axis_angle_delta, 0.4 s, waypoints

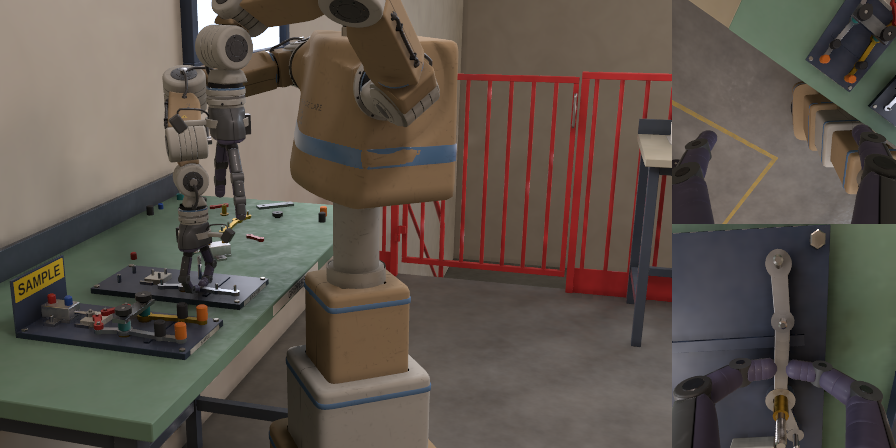R 334 -34 875, -1 3 -100, 66 75 2, 7, tips 0 -14 130, 0 9 130. L 338 316 1152, 0 0 -100, 0 -100 0, 126, tips 0 75 146, 0 -74 147. Base. Camera 609 1573 1472, -32 -91 -27, -94 34 0

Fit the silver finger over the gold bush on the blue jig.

right position: 0.0 0.0 0.6; rotation: 0.74 -0.66 0.07 0.1; gripper: 1.9; thumb: 0.0 -0.9 0.0; index: 0.0 1.0 0.0
left position: 0.0 0.0 0.0; rotation: 0.72 -0.70 0.00 0.1
base: 0.0 0.0 0.0
